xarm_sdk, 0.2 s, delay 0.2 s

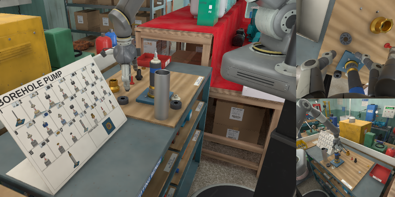R 535 263 117, 0 -6 -100, 73 -68 4, 56, tips 0 -41 176, 30 124 157, 0 39 178, -30 123 158. Base. Camera -238 860 546, 65 -60 -47, -68 -73 0
arm.set_servo_cartesian([534.9, 262.8, 117.5, 177.7, 2.2, 46.7])
arm.set_gripper_position(315)
arm.move_thumb(0.0, -40.7, 175.9)
arm.move_index(30.3, 124.4, 157.1)
arm.move_middle(0.0, 39.1, 177.9)
arm.move_ring(-30.3, 123.1, 158.5)
base.move(0.0, 0.0, 0.0)

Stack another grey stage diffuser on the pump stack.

arm.set_servo_cartesian([554.3, 280.7, 72.4, 178.1, 0.0, 30.3])
arm.set_gripper_position(355)
arm.move_thumb(0.0, -44.1, 176.0)
arm.move_middle(0.0, 42.1, 177.9)
arm.move_ring(-30.3, 125.2, 156.4)
base.move(0.1, 0.0, 0.0)
